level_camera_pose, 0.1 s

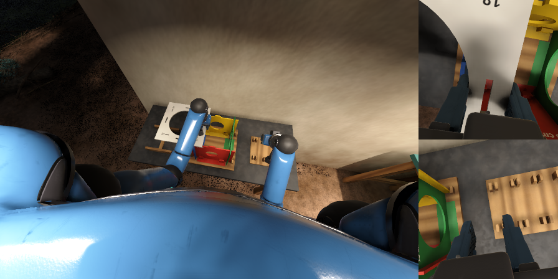R 303 651 335, 10 84 53, 98 0 -18, 36. L -37 698 442, 3 98 17, 98 0 -19, 46. Base. Camera 1725, 0 89 45, 100 0 0
R576663334510584553598500482036 L491675360503598517598500481046 B500500500

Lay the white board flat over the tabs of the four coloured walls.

L503675359503598517598500481037
